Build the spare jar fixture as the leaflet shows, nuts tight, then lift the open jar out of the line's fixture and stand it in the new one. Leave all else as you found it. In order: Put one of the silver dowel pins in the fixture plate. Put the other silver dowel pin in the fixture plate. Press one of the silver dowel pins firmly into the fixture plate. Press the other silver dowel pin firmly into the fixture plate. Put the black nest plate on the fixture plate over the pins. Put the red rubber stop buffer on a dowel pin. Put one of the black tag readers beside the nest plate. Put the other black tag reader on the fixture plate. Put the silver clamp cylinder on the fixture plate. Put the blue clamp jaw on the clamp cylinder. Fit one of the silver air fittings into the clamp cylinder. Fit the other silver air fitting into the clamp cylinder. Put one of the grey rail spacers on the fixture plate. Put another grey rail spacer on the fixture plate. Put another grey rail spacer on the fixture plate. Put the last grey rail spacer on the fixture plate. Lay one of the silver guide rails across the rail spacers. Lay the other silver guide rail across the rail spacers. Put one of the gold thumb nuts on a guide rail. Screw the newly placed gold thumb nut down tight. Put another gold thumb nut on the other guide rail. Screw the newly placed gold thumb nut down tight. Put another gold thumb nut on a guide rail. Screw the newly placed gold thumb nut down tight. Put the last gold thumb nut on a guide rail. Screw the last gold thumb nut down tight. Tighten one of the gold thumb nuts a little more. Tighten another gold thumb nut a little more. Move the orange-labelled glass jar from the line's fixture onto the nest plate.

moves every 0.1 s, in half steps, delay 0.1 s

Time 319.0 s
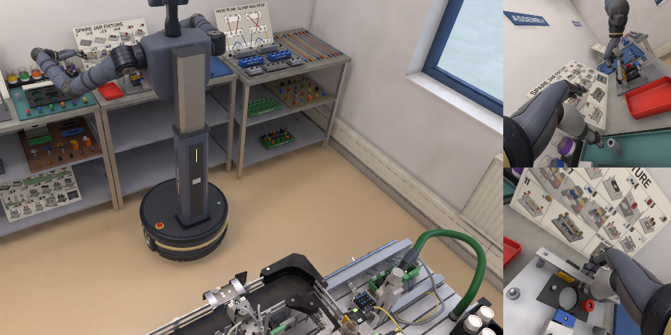C541 R359791789498600500447498585012t515533624i523560625m506560625r490543556l478542551e444720803 L287775760533586538444550434096t515512623i521394624m504394625r487393622l472396602e310761675

R500506500
R500506500
R500506500
R500506500
R500506500
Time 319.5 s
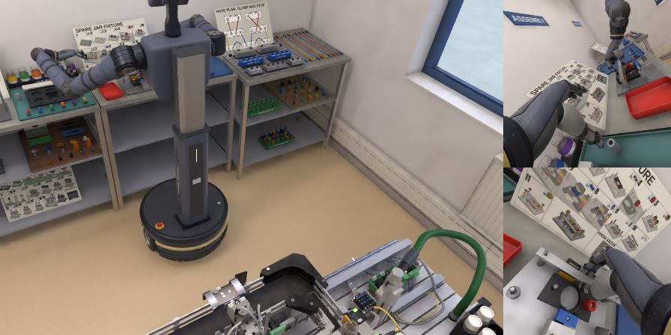C541 R359793789498600500447498585012t515533624i523560625m506560625r490543556l478542551e443721803 L287775760533586538444550434096t515512623i521394624m504394625r487393622l472396602e310761675

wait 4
R500502500t502518494i499491497m500492497
Rt501506498i500497499m500497499
Rt500499500i500501500m500501500
Rt500498500i500502500m500502500
Rt500497500i499503500m500503500
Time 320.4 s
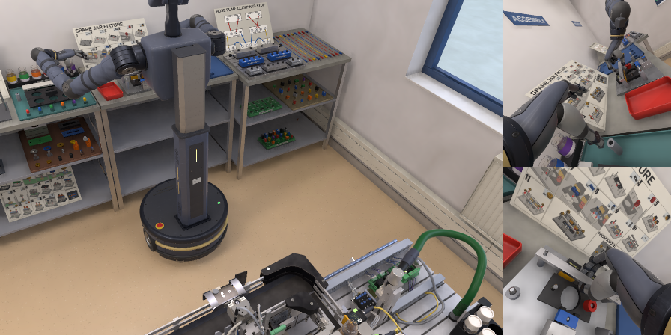C541 R359793789497600501447498585015t515531624i524561626m506561625r490543556l478542551e443722803 L287775760533586538444550434096t515512623i521394624m504394625r487393622l472396602e310761675

Rt500496500i500504500m500504500
Rt500494500i500507500m500507500r500499502l500499504
R502500501t500496500r500498506l500499503
Rr500500505l501498506
Ri500501500m500501500r500499503l500499503
